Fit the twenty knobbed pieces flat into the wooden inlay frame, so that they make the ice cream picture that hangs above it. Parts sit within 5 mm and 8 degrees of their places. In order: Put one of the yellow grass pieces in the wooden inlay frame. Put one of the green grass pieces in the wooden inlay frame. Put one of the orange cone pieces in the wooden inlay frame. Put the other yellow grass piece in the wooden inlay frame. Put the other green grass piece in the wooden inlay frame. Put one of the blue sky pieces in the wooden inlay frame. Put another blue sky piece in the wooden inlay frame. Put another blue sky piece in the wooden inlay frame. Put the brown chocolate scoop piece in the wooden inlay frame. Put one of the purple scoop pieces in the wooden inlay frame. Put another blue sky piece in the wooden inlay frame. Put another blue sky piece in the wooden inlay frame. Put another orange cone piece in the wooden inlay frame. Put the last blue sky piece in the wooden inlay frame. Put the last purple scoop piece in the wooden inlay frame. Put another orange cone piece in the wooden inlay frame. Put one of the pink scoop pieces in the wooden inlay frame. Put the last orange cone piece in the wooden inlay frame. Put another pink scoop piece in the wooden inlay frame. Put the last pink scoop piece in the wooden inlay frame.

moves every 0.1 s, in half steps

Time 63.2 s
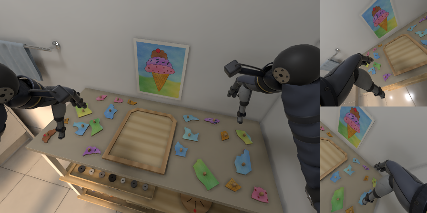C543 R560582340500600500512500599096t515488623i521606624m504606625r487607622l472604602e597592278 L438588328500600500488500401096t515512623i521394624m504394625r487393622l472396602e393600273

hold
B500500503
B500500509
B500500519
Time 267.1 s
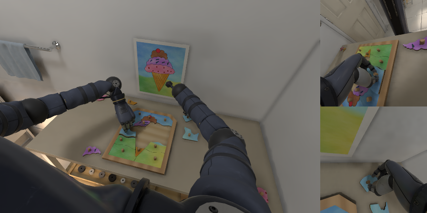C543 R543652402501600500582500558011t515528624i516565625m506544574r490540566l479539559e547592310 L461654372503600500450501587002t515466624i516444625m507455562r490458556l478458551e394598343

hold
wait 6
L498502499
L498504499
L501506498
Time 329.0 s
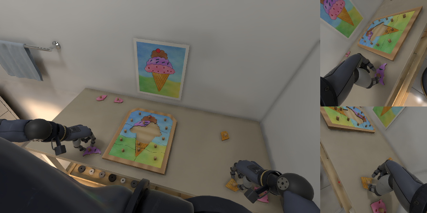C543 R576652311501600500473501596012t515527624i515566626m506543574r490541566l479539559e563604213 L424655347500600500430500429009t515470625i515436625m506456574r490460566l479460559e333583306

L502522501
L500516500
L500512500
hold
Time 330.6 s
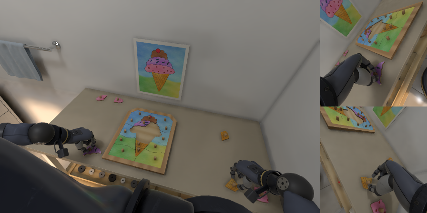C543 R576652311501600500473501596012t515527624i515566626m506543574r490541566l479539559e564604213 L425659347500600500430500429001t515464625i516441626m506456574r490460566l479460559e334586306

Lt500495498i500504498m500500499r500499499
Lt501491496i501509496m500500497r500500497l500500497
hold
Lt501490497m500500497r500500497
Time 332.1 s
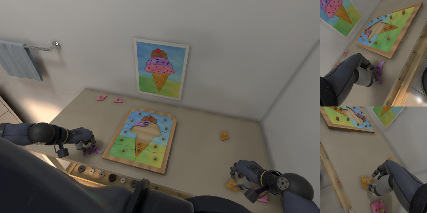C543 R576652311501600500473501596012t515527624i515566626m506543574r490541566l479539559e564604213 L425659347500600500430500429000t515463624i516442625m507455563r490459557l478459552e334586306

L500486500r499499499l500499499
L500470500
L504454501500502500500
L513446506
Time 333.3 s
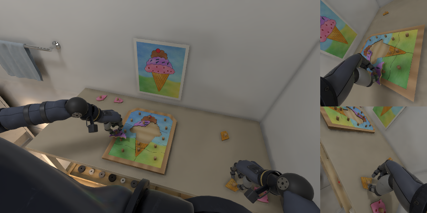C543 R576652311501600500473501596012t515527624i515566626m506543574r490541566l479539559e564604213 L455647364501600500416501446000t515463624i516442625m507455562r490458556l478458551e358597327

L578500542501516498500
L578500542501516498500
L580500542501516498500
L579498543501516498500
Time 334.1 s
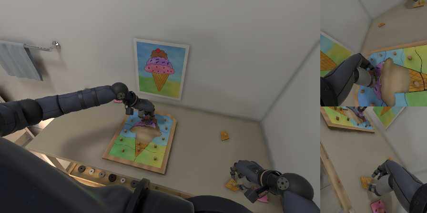C543 R576652311501600500473501596012t515527624i515566626m506543574r490541566l479539559e563604213 L490648382502600499405502469000t515463624i516442625m507455562r490458556l478458551e393598343

L526528515503506499500
L507530504
L498520499500500500500t501493498r500499500
Lt501496499i501505498m500501501r500499501l501501501
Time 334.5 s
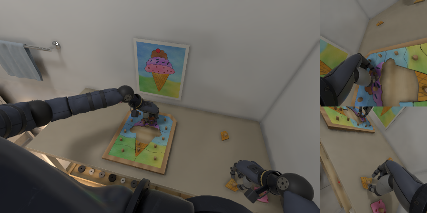C543 R576652311501600500473501596012t515527624i515566626m506543574r490541566l479539559e563604213 L493653384502600500404502471000t515463624i516442625m507455562r490458556l478458551e398599343

Lt501497500i501504499m500501503r500500502l501501502
Lm500501504r500501503l501501503
Lm500501504
Li500504499r500500502l500501502
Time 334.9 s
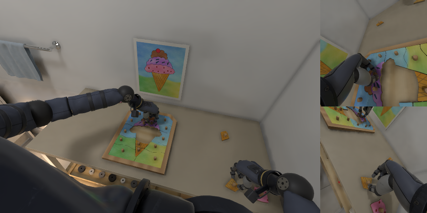C543 R576652311501600500473501596012t515527624i515566626m506543574r490541566l479539559e563604213 L493654384502600500404502471001t516464625i516441625m507456566r490458559l479459553e398599343

hold
hold
hold
L502502501499502502500
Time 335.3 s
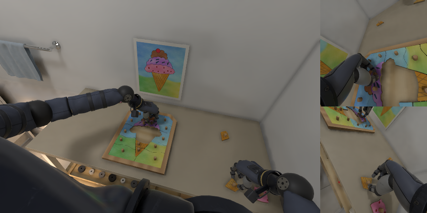C543 R576652311501600500473501596012t515527624i515566626m506543574r490541566l479539559e563604213 L493654384502600500404502471000t516464625i516441625m507456567r490458560l478460555e398599343

hold
L503502499497502501500
L500506500
L498508499500500500500
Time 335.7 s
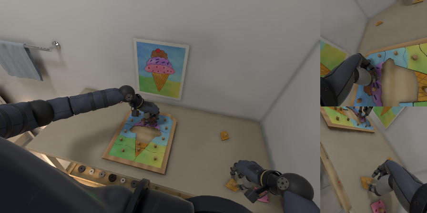C543 R576652311501600500473501596012t515527624i515566626m506543574r490541566l479539559e563604213 L493654384501600498404501473000t516464625i516441625m507456567r490458560l478460555e399599343

L498510499
L498508499
L500506500
hold
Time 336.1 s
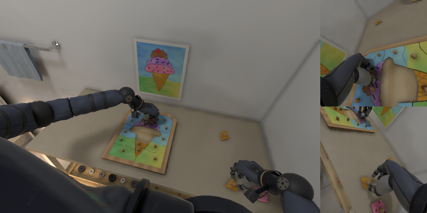C543 R576652311501600500473501596012t515527624i515566626m506543574r490541566l479539559e563604213 L493656384501600499404501473000t516464625i516441625m507456567r490458560l478460555e400600342

hold
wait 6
L499500502500502500500
L501500503500504500500
hold
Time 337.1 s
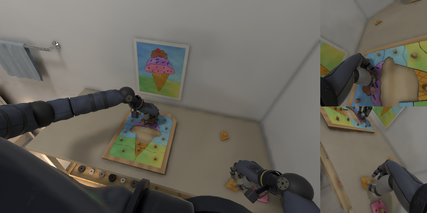C543 R576652311501600500473501596012t515527624i515566626m506543574r490541566l479539559e563604213 L493656384501600499403501474000t516464625i516441625m507456567r490458560l478460555e400599343

L500500500500502500500
hold
hold
Lt500496499
hold
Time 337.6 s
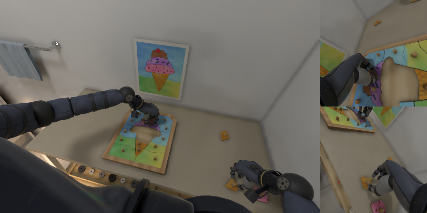C543 R576652311501600500473501596012t515527624i515566626m506543574r490541566l479539559e563604213 L493656384501600499403501475000t516464625i516441625m507456567r490458560l478460555e400599343

hold
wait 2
Lt500498499i500502499
Lt501500500i500501500
Lt500502500i500498500
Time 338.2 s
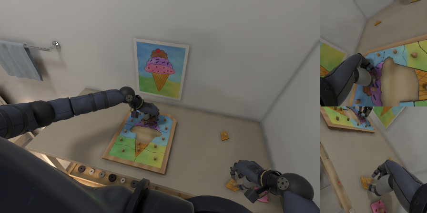C543 R576652311501600500473501596012t515527624i515566626m506543574r490541566l479539559e563604213 L493656384501600499403501475001t516465625i516441626m507456567r490458560l478460555e400599343

Lt500503500i500497500
Lt500504500i500496500
Lt500507500i499494500m500500502r500501501l500500501
Li499496500m500501503r500502503l500501502
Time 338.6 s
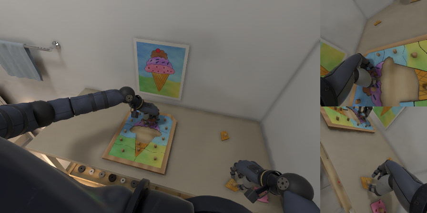C543 R576652311501600500473501596012t515527624i515566626m506543574r490541566l479539559e563604213 L493656384501600498403501475009t516470625i515436625m507456568r490459561l478460555e400599343

Lt499503500m500501504r500501505l501501504
Ll501501503
Lm499500502r500500502
Lm499500502r500500501l500500501
Lr500500501l500500501
Lm500499502
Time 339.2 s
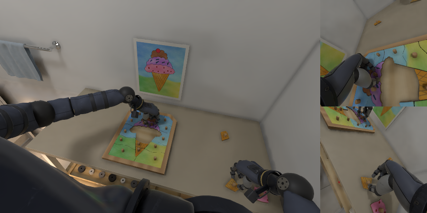C543 R576652311501600500473501596012t515527624i515566626m506543574r490541566l479539559e563604213 L493656384501600498403501475011t515472625i515434625m506457573r490460566l479461559e400599343

hold
hold
L500486500
L500472500
L493456503500498500500
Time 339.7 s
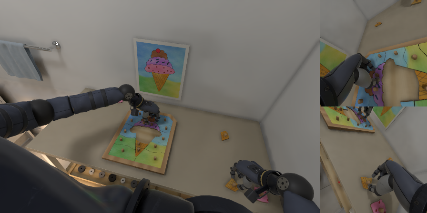C543 R576652311501600500473501596012t515527624i515566626m506543574r490541566l479539559e563604213 L493652384501600498403501475012t515472625i515434625m506457574r490460566l479461559e399598343

L482448509500494500500
L459462528500484500500
L437484544500476500500
L426498549500472500500e451490498
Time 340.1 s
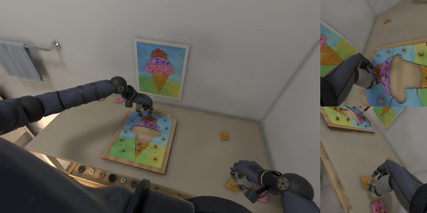C543 R576652311501600500473500596012t515527624i515566626m506543574r490541566l479539559e563604213 L483646391501600499408501462012t515472625i515434625m506457574r490460566l479461559e392596344

L426500549500472500500
L425500551499472502500
L426502549499472502500
L425502551502472501500
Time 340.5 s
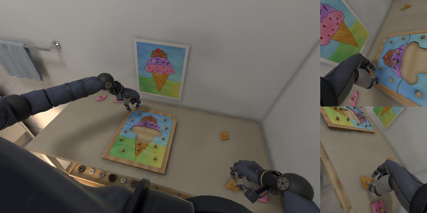C543 R576652311501600500473500596012t515527624i515566626m506543574r490541566l479539559e563603213 L466646402501600499418500443012t515472625i515434625m506457574r490460566l479461559e382594343

L425500551502472501500
L426500549500472500500
L426500549500472500500
L426500549500472500500
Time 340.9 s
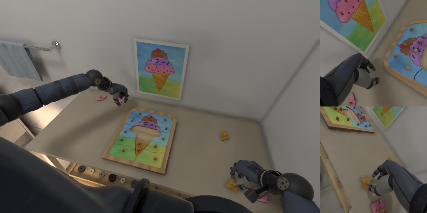C543 R576652311501600500473500596012t515527624i515566626m506543574r490541566l479539559e563603213 L450646414501600499433500426012t515472625i515434625m506457574r490460566l479461559e376593342

L426498549502472501500
L427500548501474503500e482486502
L426500549501472503500e486484503
L428498550502472501500
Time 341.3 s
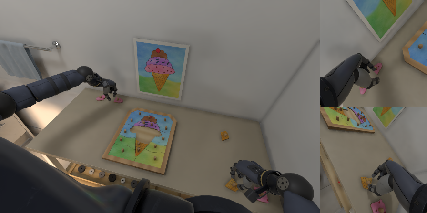C543 R576652311501600500473501596012t515527624i515566626m506543574r490541566l479539559e563604213 L434646425500600500450500414012t515472625i515434625m506457574r490460566l479461559e372590342

L428498550500472500500
L425500551500472500500
L427502548502474501500
L436512542502476501500
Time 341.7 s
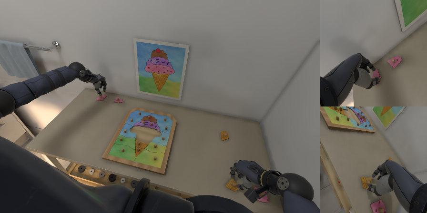C543 R576652311501600500473501596012t515527624i515566626m506543574r490541566l479539559e563603213 L417646436501600500468500405012t515472625i515434625m506457574r490460566l479461559e372588342

L452522533502482501500
L473526518502490501500
L493526507
L500518500
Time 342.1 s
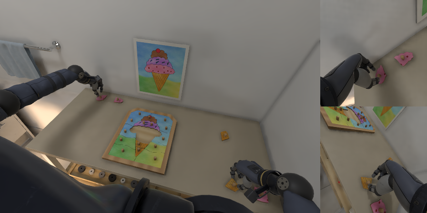C543 R576652311501600500473501596012t515527624i515566626m506543574r490541566l479539559e563603213 L413652439500600500475500403012t515472625i515434625m506457574r490460566l479461559e375589343

hold
hold
hold
hold
R503510499
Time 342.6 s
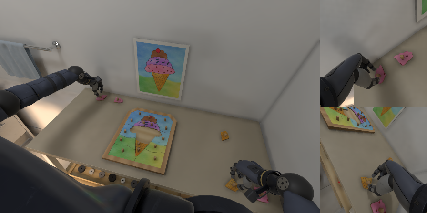C543 R576652311501600500473501596012t515527624i515566626m506543574r490541566l479539559e563603213 L413652439500600501475501403012t515472625i515434625m506457574r490460566l479461559e375590343

R504522498
R503526499
R502522501
R500516500
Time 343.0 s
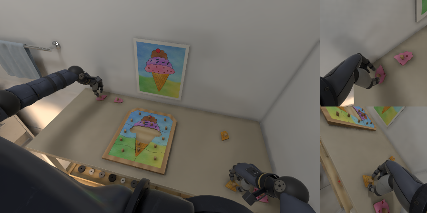C543 R577658311501600500473501596012t515527624i515566626m506543574r490541566l479539559e562605213 L413652439500600501475501403012t515472625i515434625m506457574r490460566l479461559e375590343

R501512498
hold
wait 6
Rt501505500i501494500
hold
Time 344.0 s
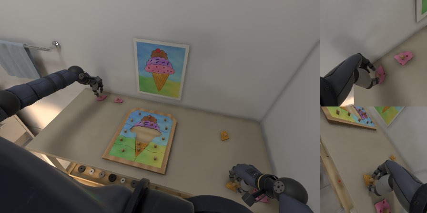C543 R577659311501600500473501596011t515528624i515565626m506543574r490541566l479539559e562605213 L413652439500600501475501403012t515472625i515434625m506457574r490460566l479461559e375590343

Ri501494500
Rt500504500i501494500
Rt500504500i501494500
Ri500494500
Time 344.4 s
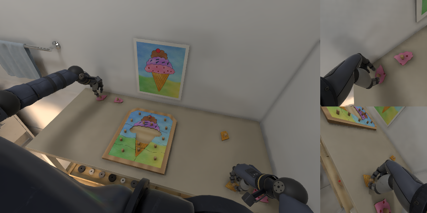C543 R577659311501600500473500596002t515533625i516558626m506543574r490541566l479539559e562605213 L413652439500600501475501403012t515472625i515434625m506457574r490460566l479461559e375590343

Rt500502499i500496498
Rt501506498i501492497m500500498r500500499l500500499
Rt501510497i502491496m500500497r500500497l500500497
Rm500500497
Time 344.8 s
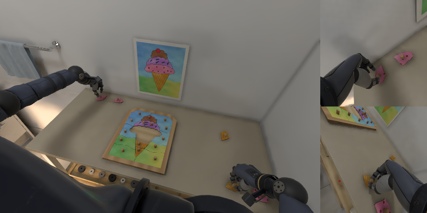C543 R577659311501600500473501596001t515533624i516556626m506543572r490541565l479539558e562605213 L413652439500600501475501403012t515472625i515434625m506457574r490460566l479461559e375590343

Ri501491497m500500497r500500497
Rm500500497r500500497l501501498 L500500500
Rt501510497m500500497l501501498
Rm500500497r500500497l501501498
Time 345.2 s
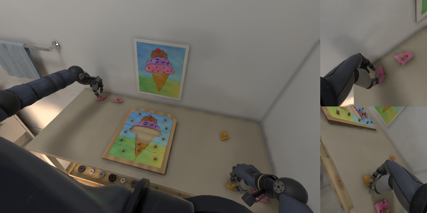C543 R577659311501600500473501596001t515534624i516556626m506544568r490541561l479540555e562605213 L413652439500600501475501403012t515472625i515434625m506457574r490460566l479461559e375590343

Rm500500497l500500498
Rm500500497r500501497l500500498
hold
Rm500500497r500501498l500501498
hold
